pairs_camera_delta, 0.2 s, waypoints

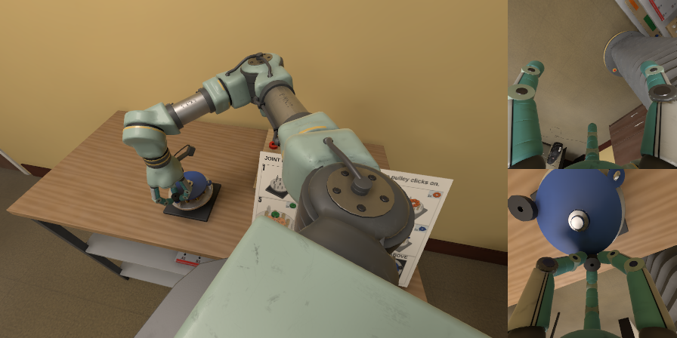R -227 78 629, 0 67 75, 37 69 -62, 20, tips 0 -18 146, 15 8 147, -16 8 146. L -426 277 71, 0 67 74, 53 -63 57, 142, tips 0 82 147, 71 -41 147, -71 -41 147. Base. Head -58 48. Camera 623, 0 -67 -74

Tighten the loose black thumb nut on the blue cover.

R: position x=+0 y=+0 z=-1 rotation rx=-0.1 ry=+20.4 rz=+22.7 grip=-15 thumb thumb_x=+0 thumb_y=+10 thumb_z=-5 index index_x=-14 index_y=-6 index_z=-7 middle middle_x=+11 middle_y=-6 middle_z=-6 | L: position x=+0 y=+0 z=+0 rotation rx=+0.0 ry=+0.0 rz=+0.0 | base forward=+0 left=+0 turn_left=+0.0 | head pan=+0.1 tilt=+0.0
